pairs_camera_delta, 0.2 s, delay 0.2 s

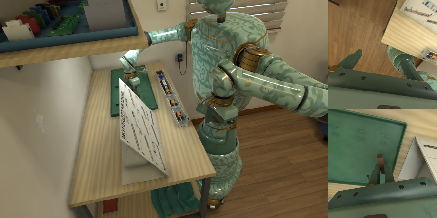R -170 -84 1172, 8 79 60, 56 47 -69, 13. L 184 72 685, 6 79 61, -37 -55 75, 110. Base. Camera 735, -6 -79 -61

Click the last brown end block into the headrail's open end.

R: position x=+103 y=-30 z=+31 rotation rx=+1.7 ry=+6.0 rz=+0.9 grip=-13 | L: position x=+0 y=+0 z=+0 rotation rx=-0.1 ry=+0.0 rz=+0.0 | base forward=+0 left=+0 turn_left=+0.0
